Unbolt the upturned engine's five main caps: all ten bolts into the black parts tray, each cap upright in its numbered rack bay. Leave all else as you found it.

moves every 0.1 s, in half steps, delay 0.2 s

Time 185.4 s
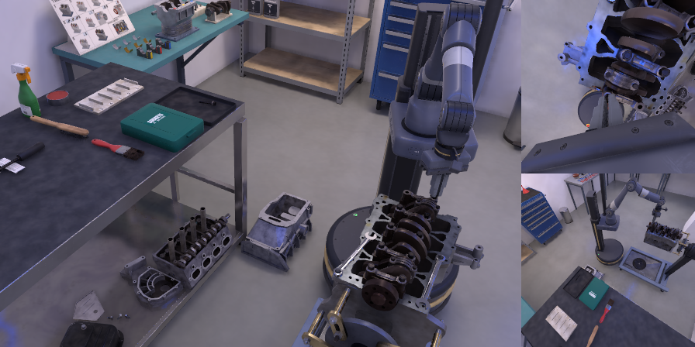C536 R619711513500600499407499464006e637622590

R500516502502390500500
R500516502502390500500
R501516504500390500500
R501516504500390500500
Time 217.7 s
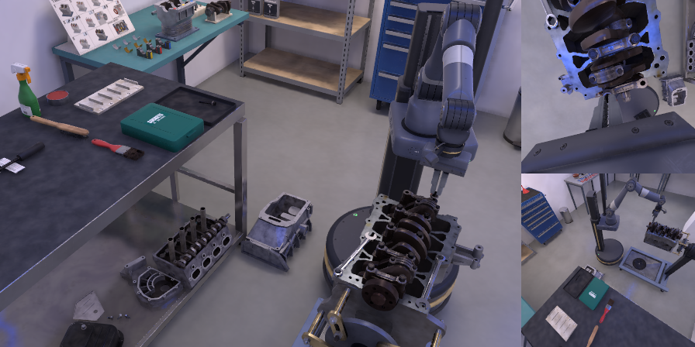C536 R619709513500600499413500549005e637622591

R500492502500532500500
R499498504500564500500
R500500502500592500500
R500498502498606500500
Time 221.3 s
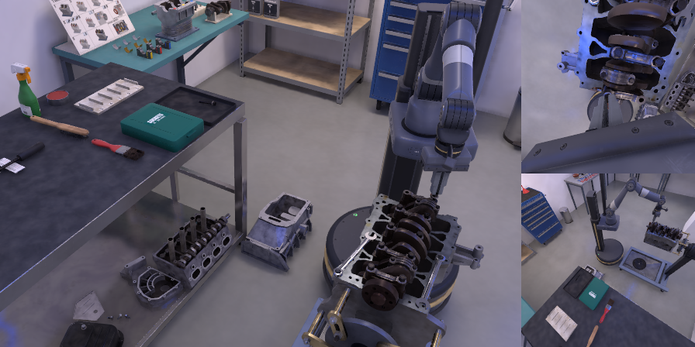C536 R619709513500600499400500498006e637622591

R500516502502464500500
R500516502502434500500
R500516502502406500500
R500516502502392500500
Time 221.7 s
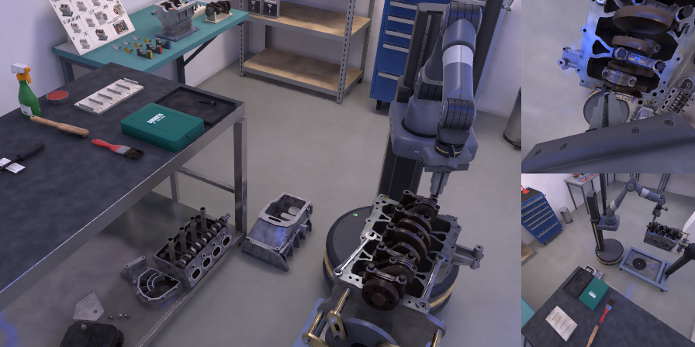C536 R619709513500600499402499480006e637622591

R500516502500390500500
R502516502500392500500
R502516502502390500500
R502516502502390500500
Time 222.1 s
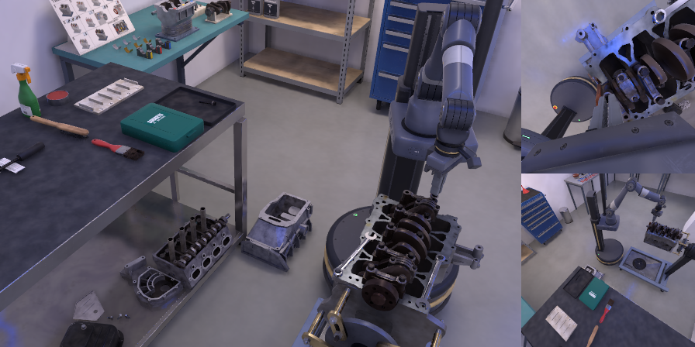C536 R618709513500600499444499417006e637622591

R502516502502392500500
R502516502502390500500
R502516502502388500500
R501516504502390500500
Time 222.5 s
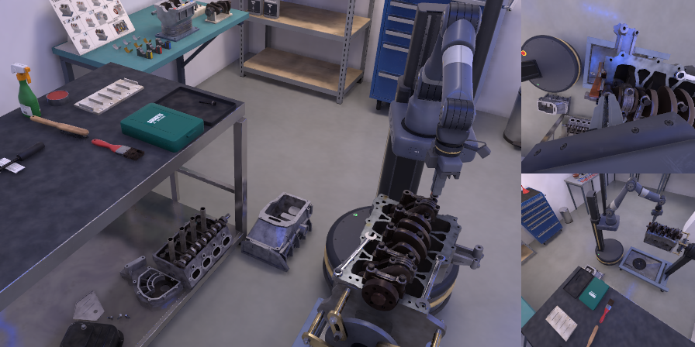C536 R618709513500600499520499402005e637622591

R501516504502390500500
R501516504502392500500
R499516504502392498500
R499516506502390498500
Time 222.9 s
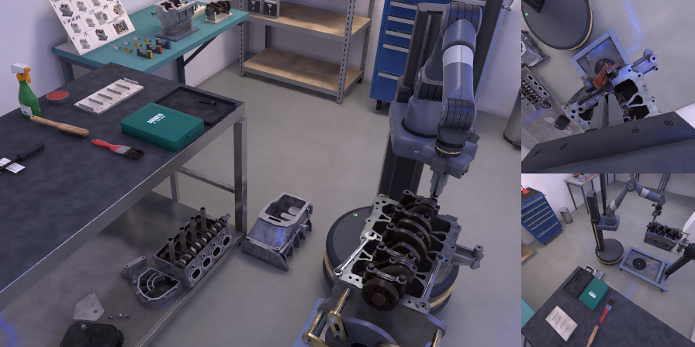C536 R619709513499600499585500447005e637622591

R499516506502390500500
R499516506502390502500
R499516506502392502500
R499516506502390500500
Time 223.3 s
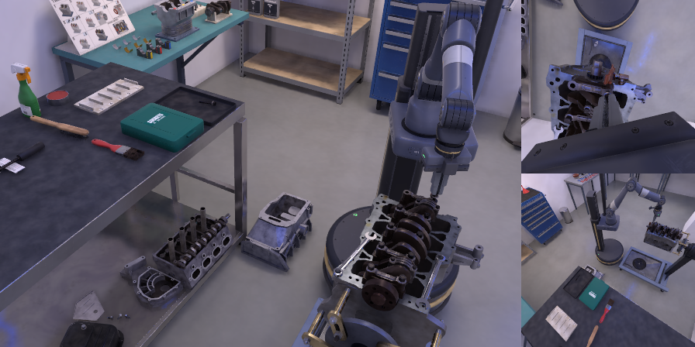C536 R619709513500600499597500524005e637622591

R499516506504390501500
R499516506502390502500
R499516504502390502500
R497516504502390500500
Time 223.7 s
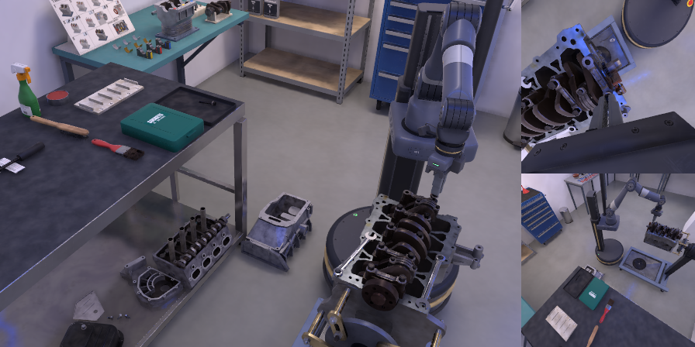C536 R619709513500600499550501586005e637622591

R497516504502388500500
R497516504502392500500
R497516504502392502500
R498516502500390500500
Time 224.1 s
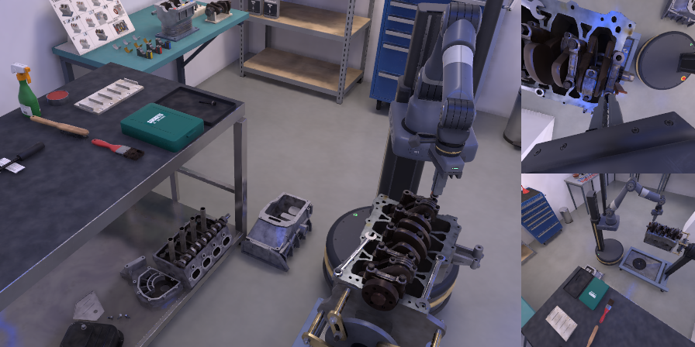C536 R619709513500600499463501593005e637622591

R498516502500398500500
R498516502502434500500
hold
R498518502500494500500
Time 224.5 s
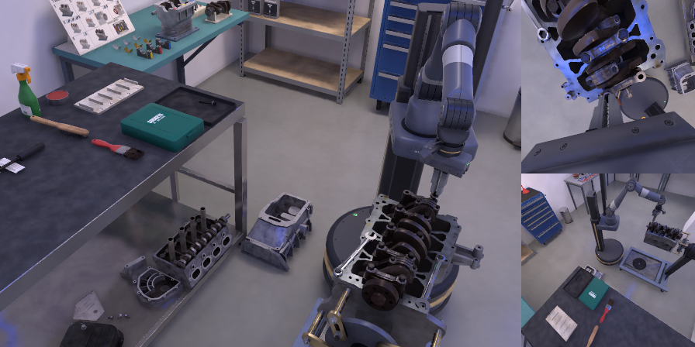C536 R619709513500600499413500550005e637622591

hold
hold
R500504502
R500492502502502500500
